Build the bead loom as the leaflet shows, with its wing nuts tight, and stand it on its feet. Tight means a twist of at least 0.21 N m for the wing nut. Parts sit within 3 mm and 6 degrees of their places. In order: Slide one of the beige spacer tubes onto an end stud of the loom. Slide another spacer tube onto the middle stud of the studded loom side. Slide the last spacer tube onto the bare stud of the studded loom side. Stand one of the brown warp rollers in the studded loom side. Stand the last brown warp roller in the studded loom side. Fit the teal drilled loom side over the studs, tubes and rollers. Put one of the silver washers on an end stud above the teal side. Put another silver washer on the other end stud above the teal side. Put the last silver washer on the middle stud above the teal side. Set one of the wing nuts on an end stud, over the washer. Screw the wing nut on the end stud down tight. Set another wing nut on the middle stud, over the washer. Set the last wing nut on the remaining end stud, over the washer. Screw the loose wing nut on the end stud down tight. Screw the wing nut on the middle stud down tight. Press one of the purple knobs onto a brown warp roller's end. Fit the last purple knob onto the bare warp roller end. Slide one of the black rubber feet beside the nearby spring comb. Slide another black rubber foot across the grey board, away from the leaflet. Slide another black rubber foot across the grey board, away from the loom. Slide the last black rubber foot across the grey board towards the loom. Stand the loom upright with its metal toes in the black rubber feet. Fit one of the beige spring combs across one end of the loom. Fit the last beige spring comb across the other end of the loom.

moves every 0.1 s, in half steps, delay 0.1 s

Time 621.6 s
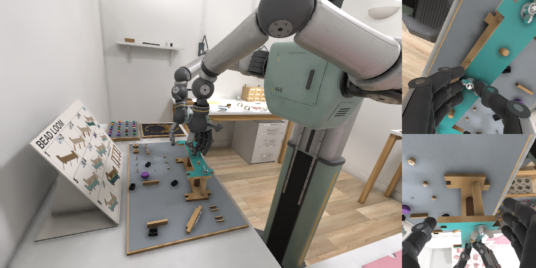C522 R490583447521581446593501536097t500442645i523557647m500557647r477557646e513495546 L504578416500600499435500424014t500517645i523485647m500485646r477485646e540470360

R498492519 L503476497500476500500
R496486528 L501468496500494500500
R497484531 L498466490500508500500
R501488533509500504500 L492474475500514500500
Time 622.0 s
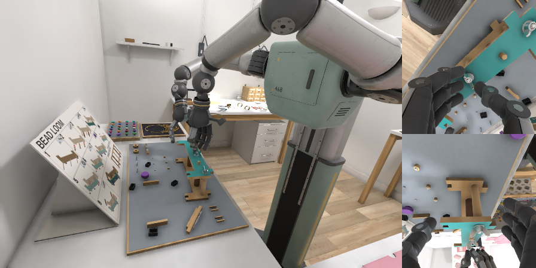C522 R489581453520581446593501536097t500442645i523557647m500557647r477557646e517496549 L504572415500600499441500419014t500517645i523485647m500485646r477485646e541467358

R508494535520502508500 L489486457500516500500
R514498536528504508500 L484494438500520500500
R517500533533506509500 L480498427500524500500
R520502535533506511500 L474496420500528500500
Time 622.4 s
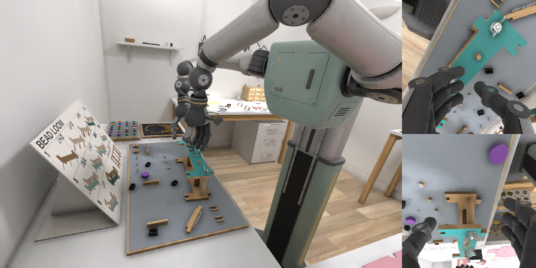C522 R491581461514591461594500534097t500442645i523557647m500557647r477557646e518495550 L500570403500600499430500429014t500517645i523485647m500485646r477485646e544465351

R521502538533504511500 L474494418500528500500
R521502538535504511500 L476492419500528500500e516484472
R518500537536506513500 L477492421500528502500e517486476
R517500533533504511500 L477496421500526502500e514492479
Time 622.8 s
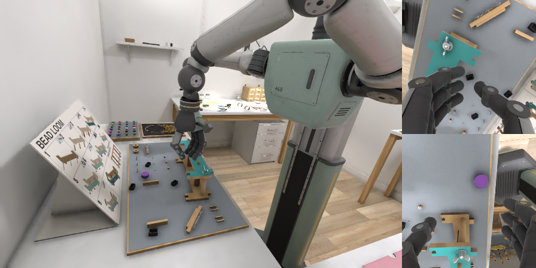C522 R495582470504599485595500530097t500442645i523557647m500557647r477557646e514493547 L494569386500600499416500445014t500517645i523485647m500485646r477485646e548462344

R517500529529504510500 L477502423500524500500
R510500518520502506500 L476510426500524500500
L474520428500524500500
R502500502 L472528428498522502500e494534481
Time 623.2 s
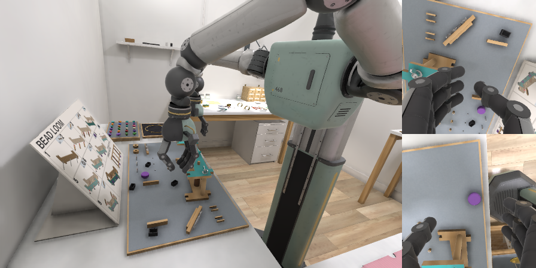C522 R496582475500600499596501528097t500442645i523557647m500557647r477557646e510491543 L488572370500600500408500462014t500517645i523485647m500485646r477485646e549463340

L472532426498522502500e492552473
L476534426500522500500e491552475
L478532427500522500500e492550481
L482526438498518500500e493544487
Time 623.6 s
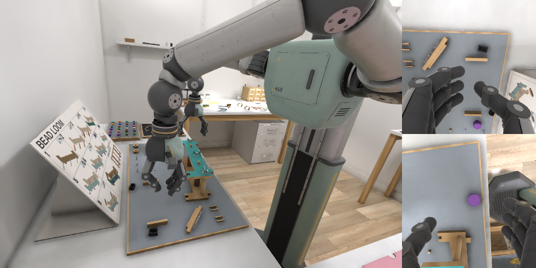C522 R496582475500600499596500528097t500442645i523557647m500557647r477557646e510491543 L482578356500600500403500475014t500517645i523485647m500485646r477485646e548471336

L485524452498514500500e492542493
L492512471500510502500e495526497
hold
hold
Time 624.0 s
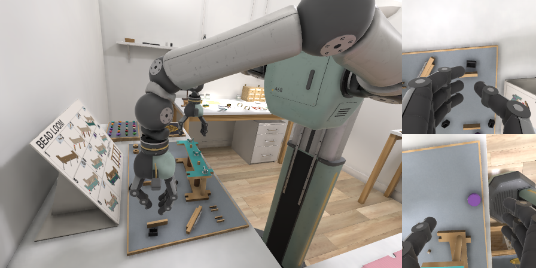C522 R496582475500600499596500528097t500442645i523557647m500557647r477557646e510492543 L479583347500600500401500485014t500517645i523485647m500485646r477485646e547478333

hold
hold
Rt500498500i500502500m500502500r500505500
Rt500492501i500507501m500507501r500519497
Rt500489501i500513500m500513500r500534491
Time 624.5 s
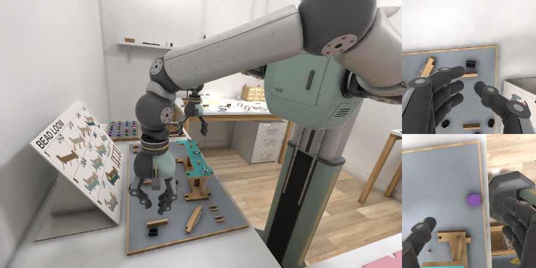C522 R496582475500600499596500528099t500441645i523558647m500558647r477560647e510492543 L479582347500600500401500485014t500517645i523485647m500485646r477485646e547478333

Rt500486500i500513500m500513500r500533488
Rt500491500i500510499m500510499r500523488
Rt500493498r500512492
Rt500496499r500508494
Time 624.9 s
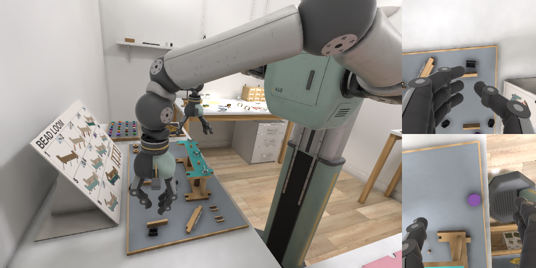C522 R496582475500600499596500528126t500427646i523574647m500574647r477596634e510492543 L479582347500600500401500485014t500517645i523485647m500485646r477485646e547478333

Rr500506496
Rt500501500i500499500m500499500
R504500499t500505500i500495500m500495500
R508504498t500509500i500492500m500492500
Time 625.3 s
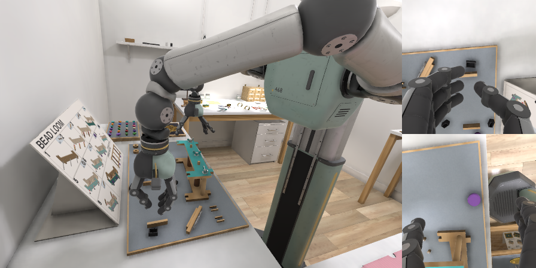C522 R496582475500600499596500528126t500427645i523572647m500572647r477601630e510492543 L479582347500600500401500485014t500517645i523485647m500485646r477485646e547478333

R510508498t500510500i500490500m500490500r500501499e495494495
R512510497t500510500i500490500m500490500
R512514497t500508500i500489500m500490500
R514518499t500507500i500489500m500489500
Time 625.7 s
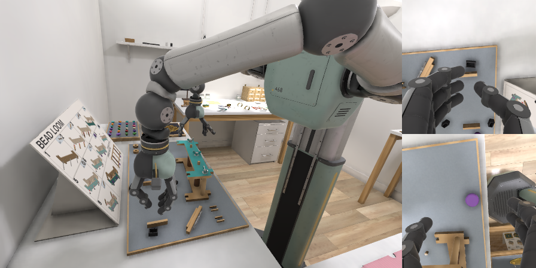C522 R498585475500600499596500528104t500438646i523559647m500560647r477601631e509491543 L479582347500600500401499485014t500517645i523485647m500485646r477485646e547478333

R512520497t500506499i500489500m500489500
R512522497t500506499i500489500m500489500
R508522498t500507499i500489500m500489500
R504520499t500508500i500488500m500489500
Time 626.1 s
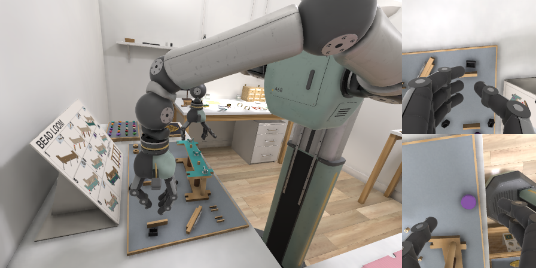C522 R500590474500600499596500528084t500445645i523546647m500546647r477601631e508493542 L479582347500600500401500485014t500517645i523485647m500485646r477485646e547478333

R502518500t500509500i500488500m500488500
R504518501t500509500i500488500m500488500
R504518499t500510500i500490500m500489500
R502516498t500509500i500495500m500495500
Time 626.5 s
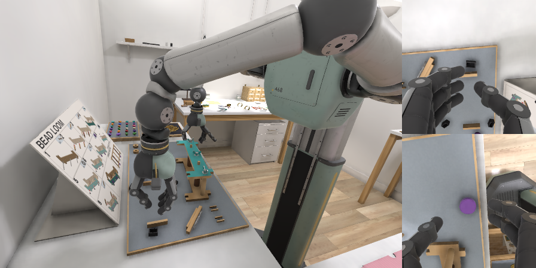C522 R500594474500600499596500528064t500453645i523534647m500534647r477601631e508494541 L479582347500600500401500485014t500517645i523485647m500485646r477485646e547478333

R502516500t500509500i500496500m500496500
R504514499t500510500i500498500
R504516499t500504500
R504518499t500507499i500494499m500494499r500500499
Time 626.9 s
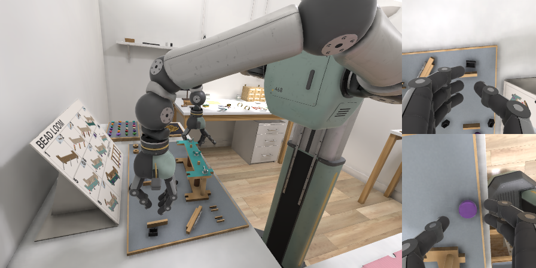C522 R500598474500600499596500528048t500464645i523529647m500529647r477601631e507496540 L479582347500600500401500485014t500517645i523485647m500485646r477485646e547478333

R503516497t500502500i500499500m500499500r500502498
R503510497t500505500i500501500m500501500
R502504500r500503498
R502500500r500504496
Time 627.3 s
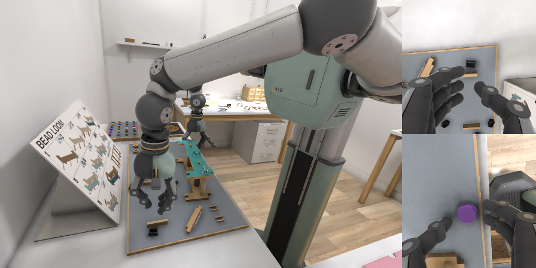C522 R500601474500600499596500529043t500468645i523528647m500528647r477600632e506497539 L479582347500600500401500485014t500517645i523485647m500485646r477485646e547478333

Rr500503497
hold
hold
R502502498
R499504496
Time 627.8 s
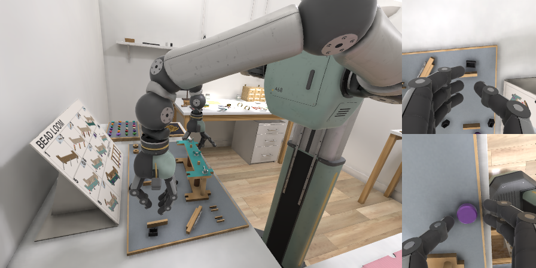C522 R500601474500600499596500528042t500469645i523529647m500529647r477603629e506497539 L479582347500600500401500485014t500517645i523485647m500485646r477485646e547478333

R499506496
R502504498
R502502500
hold
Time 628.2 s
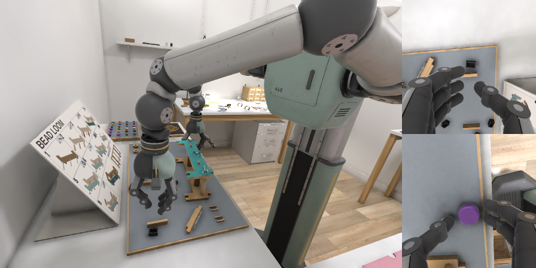C522 R500603474500600499596500528042t500469645i523529647m500529647r477603629e505497538 L479582347500600500401500485014t500517645i523485647m500485646r477485646e547478333

hold
Rt500501500i500499500m500499500
Rt500505500i500495500m500495500
Rt500508500i500492500m500492500
Ri500495500m500495500
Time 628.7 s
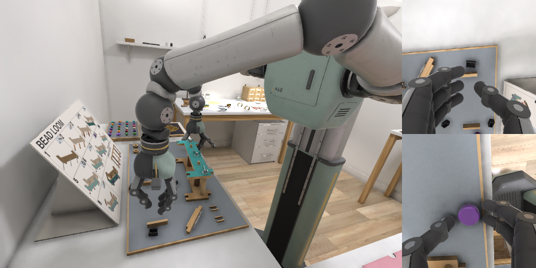C522 R500603474500600499596500528035t500473645i523525647m500525647r477603629e505497538 L479582347500600500401500485014t500517645i523485647m500485646r477485646e547478333

Rt500505500i500495500m500495500
Rt500505500i500495500m500495500
Rt500504499i500497499m500497499r500499501
Rt500509497i500493498m500493498r500495504
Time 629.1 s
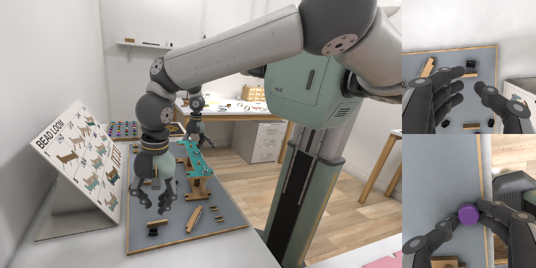C522 R500603474500600499596500528025t500478645i523520647m500520647r477603629e505497538 L479582347500600500401500485014t500517645i523485647m500485646r477485646e547478333

Rt500512496i500491497m500490497r500494505
Rt500507498i500495499m500493498r500494505
Rt500507498r500494505
Ri500496499r500494505
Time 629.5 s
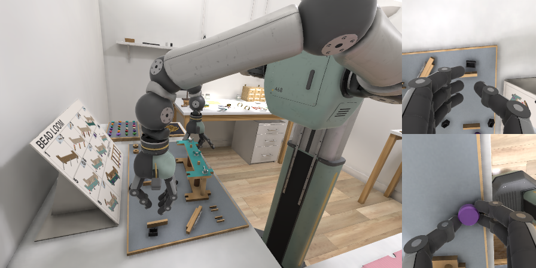C522 R500603474500600499596500528020t500481644i523517646m500519646r477597634e505497538 L479582347500600500401500485014t500517645i523485647m500485646r477485646e547478333

Rt500506498r500493505
Ri500496499r500493504
R504494499t500505499m500495499r500493504
R504490499i500497499r500493504
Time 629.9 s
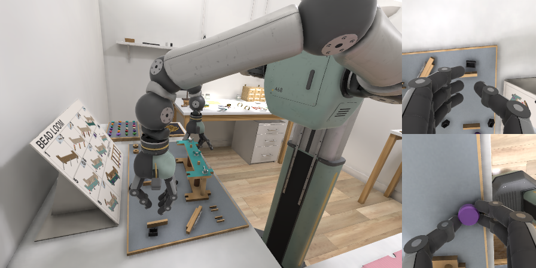C522 R500603474500600499596500528020t500481644i523517646m500519646r477588640e505497538 L479582347500600500401500485014t500517645i523485647m500485646r477485646e547478333

R502484500r500493504
R502478500r500493503
R502472500t500504498i500498499
R502470500t500504499m500496499
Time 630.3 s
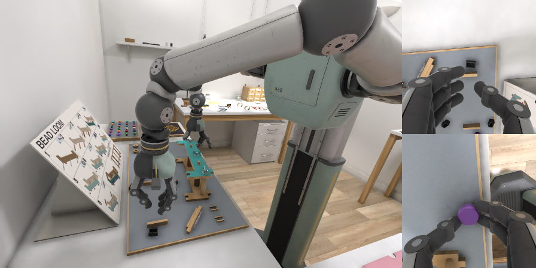C522 R500598474500600499596500528021t500480645i523517646m500519646r477579644e506496540 L479582347500600500401500485014t500517645i523485647m500485646r477485646e547478333

R504478499t500503499r500501500
Rr500502499
Rt500504499
hold
hold
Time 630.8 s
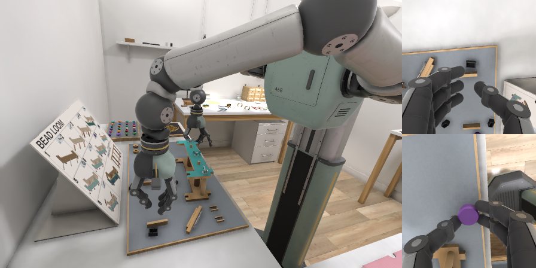C522 R500596474500600499596500528021t500480645i523517646m500519647r477581644e507495540 L479582347500600500401500485014t500517645i523485647m500485646r477485646e547478333

R502480498
R503456497e502480502
R503440497
R502436498
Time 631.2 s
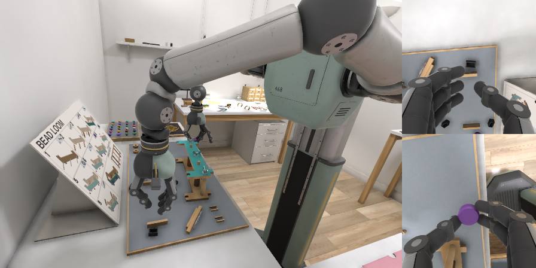C522 R500588473500600499596501528021t500480645i523517646m500519647r477581643e508492541 L479582347500600500401499485014t500517645i523485647m500485646r477485646e547478333

R502434498t500505498i500497499m500495498
R501434496t500506498i500496499m500494498r500499501
R503436493t500507498r500498501e501468494
R502440489t500507498i500495499m500493498e495460489
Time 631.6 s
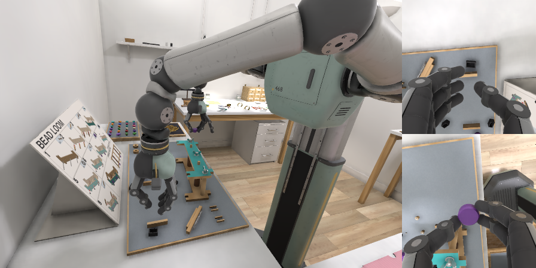C522 R500574473500600499596501528021t500480644i523517646m500519646r477580644e510487542 L479582347500600500401500485014t500517645i523485647m500485646r477485646e547478333

R501458469r500498501e479460470
R501484449t500506498i500496499m500494498r500498501e461452445
R500496436t500504499i500498499m500496499r500499500e454454430
R498496433r500502499
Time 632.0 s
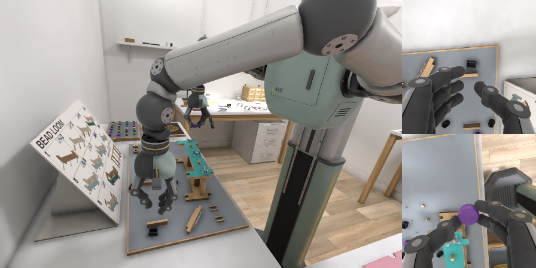C522 R499569463500600499596500528020t500480644i523517646m500519646r477578645e503478533 L479582347500600500401500485014t500517645i523485647m500485646r477485646e547478333

R500498434t500503499r500504498
R500498433r500505498
R500498433i500498500
R497496431t500504499
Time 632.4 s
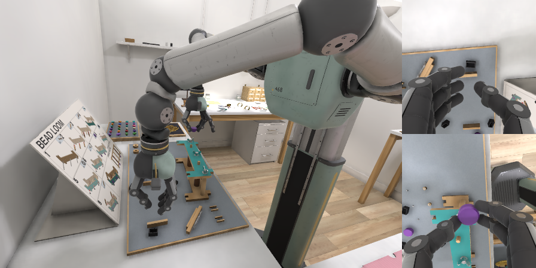C522 R498569449500600499596500528021t500480645i523517646m500519646r477583643e495473517 L479582347500600500401499485014t500517645i523485647m500485646r477485646e547478333

R497496431e476482426
R500498433
R501500438
R501502447
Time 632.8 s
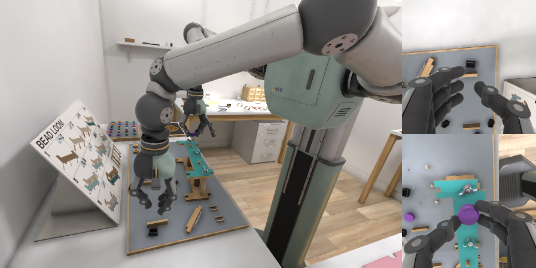C522 R498569434500600500596500528021t500480645i523517646m500519646r477583642e490470502 L479582347500600500401500485014t500517645i523485647m500485646r477485646e547478333

R501510465t500503499m500497499r500502499
R501520487
R502522502r500503498
R503520503
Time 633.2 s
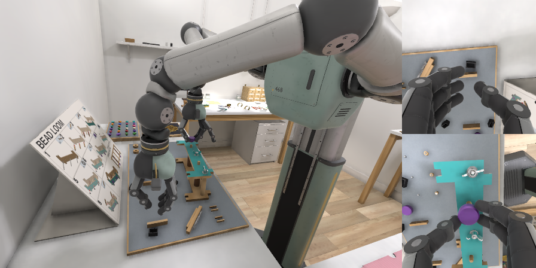C522 R497573430500600499596500528021t500480645i523517646m500519646r477585642e488472497 L479582347500600500401499485014t500517645i523485647m500485646r477485646e547478333

R502512502r500502499
Rr500502499
hold
hold
R503500497
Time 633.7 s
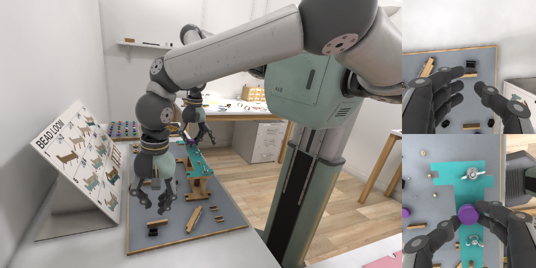C522 R497575430500600499596500528021t500480645i523517646m500519646r477587640e488473497 L479582347500600500401499485014t500517645i523485647m500485646r477485646e547478333

R503502497
R502504498
R502504500
R502506502
